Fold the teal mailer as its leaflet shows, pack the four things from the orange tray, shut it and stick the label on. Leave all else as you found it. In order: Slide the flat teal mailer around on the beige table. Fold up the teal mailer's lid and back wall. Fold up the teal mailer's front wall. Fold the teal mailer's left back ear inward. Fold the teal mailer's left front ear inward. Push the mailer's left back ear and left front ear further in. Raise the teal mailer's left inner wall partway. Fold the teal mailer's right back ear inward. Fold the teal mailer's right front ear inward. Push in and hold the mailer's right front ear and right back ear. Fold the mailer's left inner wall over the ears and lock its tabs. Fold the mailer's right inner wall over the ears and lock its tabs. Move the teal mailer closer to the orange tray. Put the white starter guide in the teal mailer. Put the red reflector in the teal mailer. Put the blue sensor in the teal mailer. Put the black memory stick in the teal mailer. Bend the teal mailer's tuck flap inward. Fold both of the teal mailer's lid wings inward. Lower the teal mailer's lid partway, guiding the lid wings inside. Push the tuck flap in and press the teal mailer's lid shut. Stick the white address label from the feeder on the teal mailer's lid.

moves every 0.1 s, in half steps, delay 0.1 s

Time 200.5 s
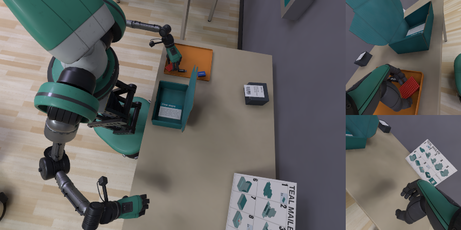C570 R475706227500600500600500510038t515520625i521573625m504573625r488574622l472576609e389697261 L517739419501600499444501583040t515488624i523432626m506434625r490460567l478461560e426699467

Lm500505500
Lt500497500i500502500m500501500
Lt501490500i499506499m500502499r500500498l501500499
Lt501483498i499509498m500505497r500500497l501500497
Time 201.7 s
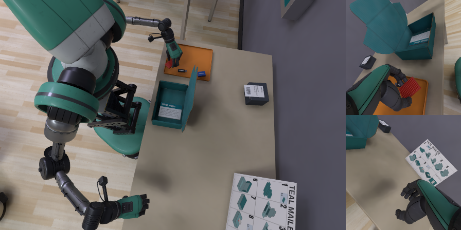C570 R475706228500600500600500510038t515520625i521573625m504573625r488574622l472576609e389697261 L516722414502600498444502583036t514486624i524434626m507436625r490460559l479460554e431697469

L494440403497508509500
L492466384499508510500e599502492
L492484376499508507500t503480497r499499499l500499499e601516470
L490496369500504503500e591530449
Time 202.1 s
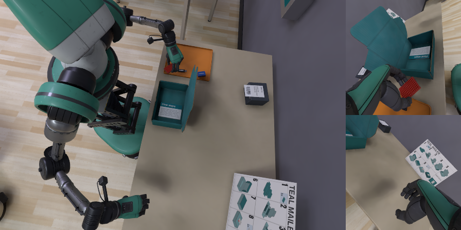C570 R475706228500600500600500510038t515520625i521573625m504573625r488574622l472576609e389697261 L515713392496600498449499586036t514486624i524434626m506436625r490459557l479460552e450697468

L488502369500502497500e579540429
L486502367500498492500r500499499l500499499e563544417
L485506369497498489500e552544408
L486504367e548540399
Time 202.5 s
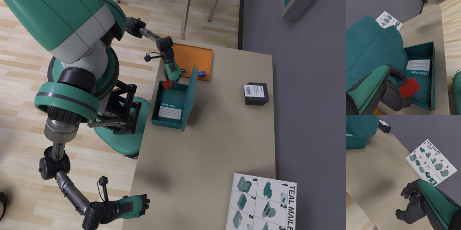C570 R475706227500600500600500510038t515520625i521573625m504573625r488574622l472576609e389697261 L513714366499600499448500586036t515486624i524434626m506437625r490458556l478458551e465705453

L486514373
L489538393
L491566420499502499500
L495582456
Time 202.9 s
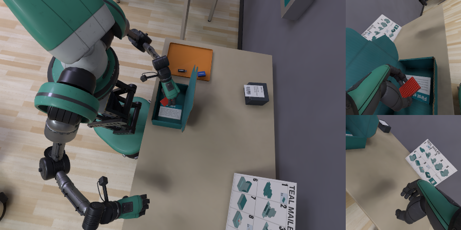C570 R475707227500600500600500510038t515520625i521573625m504573625r488574622l472576609e389697261 L511721345500600499449501586036t515486624i524434626m506437625r490458556l478458551e469710437

L497580483
L499564499
L500546500
L500532500
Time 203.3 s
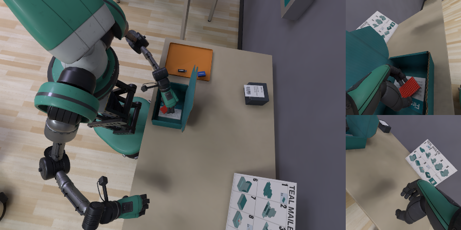C570 R475706228500600500600500510038t515520625i521573625m504573625r488574622l472576609e389697261 L510734343501600498449502586036t515486624i524434626m506437625r490458556l478458551e465712438

L499524499
L500512500
L500504500
hold
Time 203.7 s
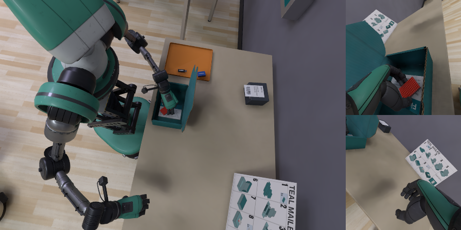C570 R475706227500600500600500510038t515520625i521573625m504573625r488574622l472576609e389697261 L510737343501600498449502586036t515486624i524434626m506437625r490458556l478458551e463712438

hold
Lt502481497m499508497r500499500
Lt501491499i499504499m500504499
Lt500501500i500499500m501500500r500501500
Lm500499500r500501500
Lt500501500i500498500m500498500
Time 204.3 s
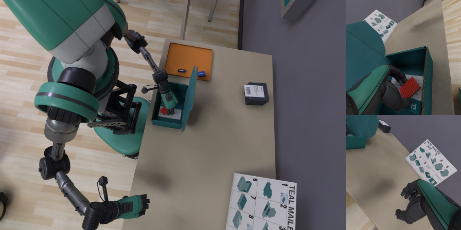C570 R475706227500600500600500510038t515520625i521573625m504573625r488574622l472576609e389697261 L510737343501600498449502586039t515488624i524432626m507435626r490458556l478458551e463712438

Lt500501500i500498500m500498500
Lt500503500i500497500m500497500
Lt500506500i500488500m500488500r500502502l500501501
Lt500503500i500490500m500487500r500501506l501502505
Lt500499500r500501505l500502504
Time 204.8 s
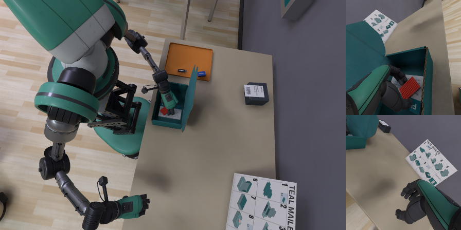C570 R475706227500600500600500510038t515520625i521573625m504573625r488574622l472576609e389697261 L510737343501600498449502586050t515492624i524425626m507427626r490459557l478459551e463712438

Lt500496500r500500504l501502506
L500492500t500495500r500500502l500501504
L500482500t500496500r500500502l501501504
L500460500r500500502l500500502
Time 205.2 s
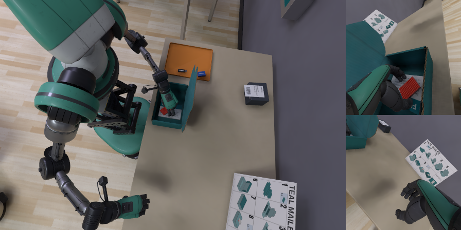C570 R475706227500600500600500510038t515520625i521573625m504573625r488574622l472576609e389697261 L510737343501600498449502586053t515488624i524421626m507421626r490460563l479461558e464712438

L500434500r500500502
L502410510r500500502
L503396523500502500500r500500502
L508414555500506500500
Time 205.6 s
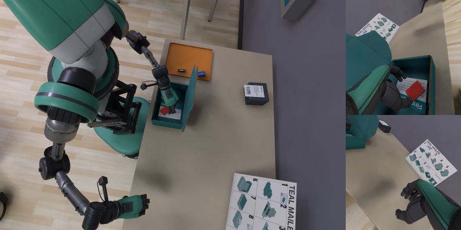C570 R475706227500600500600500510038t515520625i521573625m504573625r488574622l472576609e389697261 L511720345501600498449503586051t515487624i524421626m507420626r490460565l479461559e470710437

L515450592501508501500
L519482618501510501500
L521494628501512501500e455466601
L522498630501512501500
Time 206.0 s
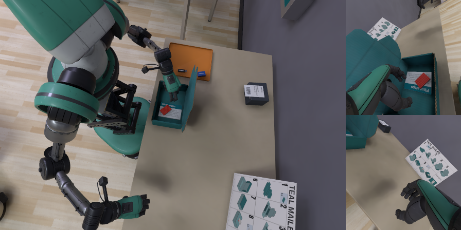C570 R475706228500600500600500510038t515520625i521573625m504573625r488574622l472576609e389697261 L514713365501600498455503589051t515486624i524420626m507420626r490460566l479461560e466704453

L522498627501512501500
L529500625501512501500
L538504622500512500500e456460557
L550508618500514500500e471472536
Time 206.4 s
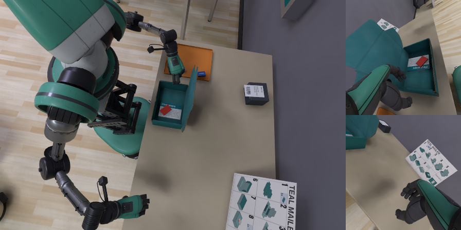C570 R475706227500600500600500510038t515520625i521573625m504573625r488574622l472576609e389697261 L519712387501600498462503592051t515486624i524420626m507420626r490460566l479461560e456695468

L562512612501514501500e492478520
L578516597501514501500e521482507
L593522579501514501500e549488492
L607528547501514499500e577498472
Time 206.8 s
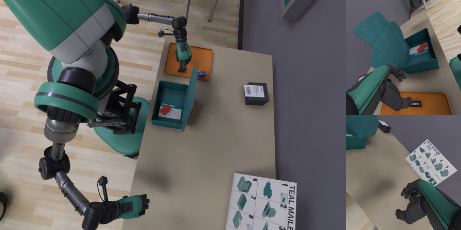C570 R475706228500600500600500510038t515520625i521573625m504573625r488574622l472576609e389697261 L532715408500600497471503596051t515486624i524420626m507420626r490460566l479461560e459692470

L619528515501514499500e597502449
L623530491501512499500
L623528482501512499500
L597538483501510499500
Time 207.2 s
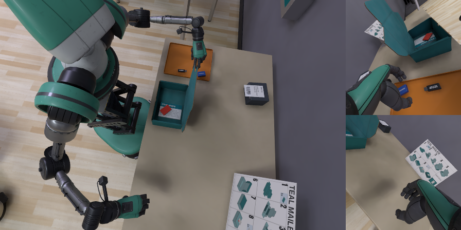C570 R476706228500600500600500510038t515520625i521573625m504573625r488574622l472576609e389697261 L555721412499600497480503598051t515486624i524420626m507420626r490460566l479461560e479691458

L563546486
L530544492503502497500
hold
L501506499
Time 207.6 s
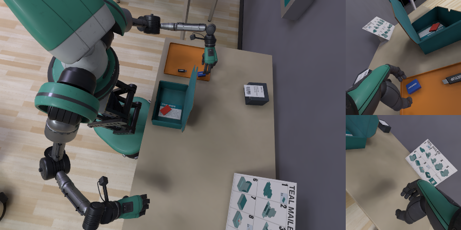C570 R476706227500600500600500510038t515520625i521573625m504573625r488574622l472576609e389697261 L567729409499600497484502599051t515486624i524420626m507420626r490460566l479461560e486691450

hold
hold
hold
L500502500
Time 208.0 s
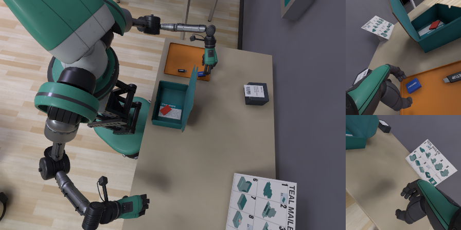C570 R475706227500600500600500510038t515520625i521573625m504573625r488574622l472576609e389697261 L567729409500600498484502599051t515486624i524420626m507420626r490460566l479461560e485691451

L499518499
L500536497
L501546496
L501540499
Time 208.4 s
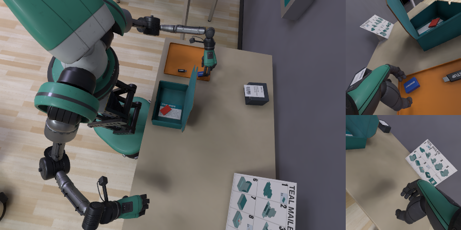C570 R475706227500600500600500510038t515520625i521573625m504573625r488574622l472576609e389697261 L567735409500600498484502599051t515486624i524420626m507420626r490460566l479461560e485692449

L500530500
L500520500
L499510499
hold
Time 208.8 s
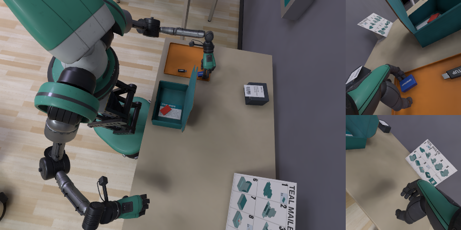C570 R475706227500600500600500510038t515520625i521573625m504573625r488574622l472576609e389697261 L567739409500600498484502599052t514487624i524420626m507420626r490460566l479461560e485693448

L500506500t500499500
hold
hold
L499506501497500500500t500495500i499506500m500506500
L499504501
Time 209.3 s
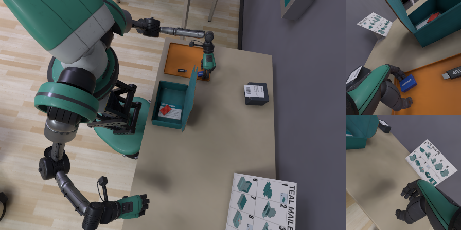C570 R475706227500600500600500510038t515520625i521573625m504573625r488574622l472576609e389697261 L567739409500600498484502599048t515487624i524423626m507423626r490460566l479461560e485693448

Li500506500m500506500
Lt500495500i500507500m500506500
Li500507500m500506500
Lt500495500i500507500m500506500
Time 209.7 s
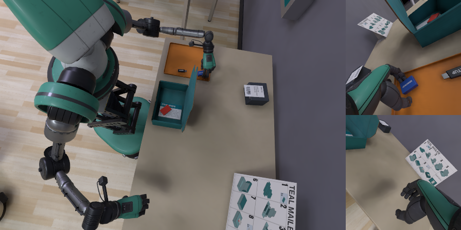C570 R475706227500600500600500510038t515520625i521573625m504573625r488574622l472576609e389697261 L567739409500600498484502599040t515485624i524430626m507430626r490460566l479461560e485693448

Lt500494500i500507500m500506500
Li500507500m500506500
Lt500494500i500507500m500506500
Lt500493500i500508500m500506500
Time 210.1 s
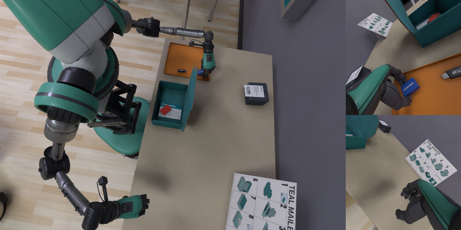C570 R475706227500600500600500510038t515520625i521573625m504573625r488574622l472576609e389697261 L567739409500600498484502599031t514483625i524438626m507437626r490460566l479461560e485693448

Lt501498500i500502499m500506500
Lm500504500
L500506500t501489498i499507497m499503498r500500499
Lt501482497i498510497m499505497r500500497l501500498
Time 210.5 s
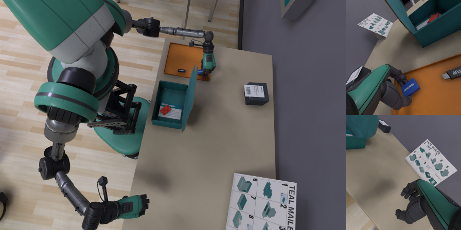C570 R475706227500600500600500510038t515520625i521573625m504573625r488574622l472576609e389697261 L567739409501600498484502599029t515484625i524439626m507441626r490460566l479461560e485693448

Lt502477496i498512497m499507496
L500504500r500500497l501499497
L500492500r500500497l501500497
L499478499
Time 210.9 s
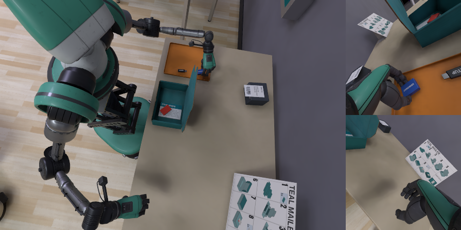C570 R475706227500600500600500510038t515520625i521573625m504573625r488574622l472576609e389697261 L567739409500600498484502599027t514482625i524440626m506441625r490460562l479460556e485693448

L497460497r500500497l500500498
L494446494
L487422490500498500500m500508496r500500497l500500498
L474406489500494500500
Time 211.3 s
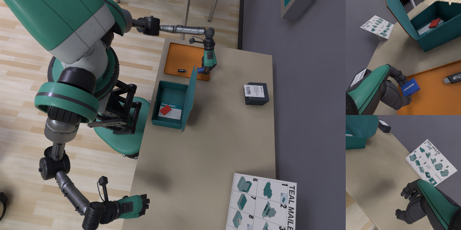C570 R475706227500600500600500510038t515520625i521573625m504573625r488574622l472576609e389697261 L566728408500600497484503599027t514482625i524440626m506440625r491460559l479461554e485692451

L445412497500492500500r499499498l500499498
L414436512499492501500
L390466525499492501500
L380486526500490503500r500499499l500499499
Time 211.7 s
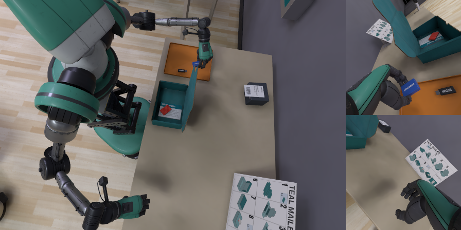C570 R475706227500600500600500510038t515520625i521573625m504573625r488574622l472576609e389697261 L551714409502600497478503597027t514482625i524440626m507440625r490459557l478460552e474691462

L380496501500488503500
L389496468500486503500
L408496428499486501500r500499499l500499499
L430498402499486501500
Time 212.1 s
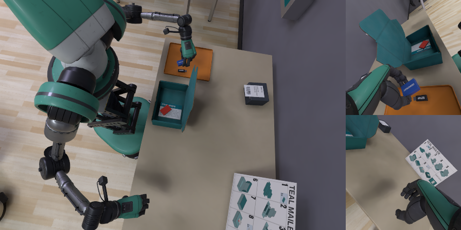C570 R475706228500600500600500510038t515520625i521573625m504573625r488574622l472576609e389697261 L529713404502600498469503595027t514482625i524440626m507440625r490459557l478459551e457691471

L448500386499486501500
L461502382499482501500
L478506379499478501500e543546436
L492518381499476501500e542552421
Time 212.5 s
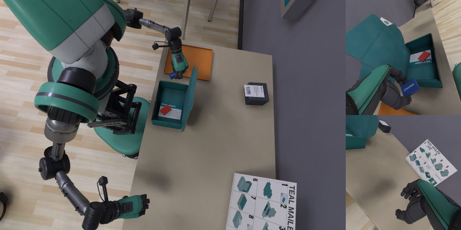C570 R475706228500600500600500510038t515520625i521573625m504573625r488574622l472576609e389697261 L521714381501600498457502590027t514482625i524440626m507440625r490458556l478458551e462698463

L500550408499482499500
L502580443499488499500
L501592476
L501580493
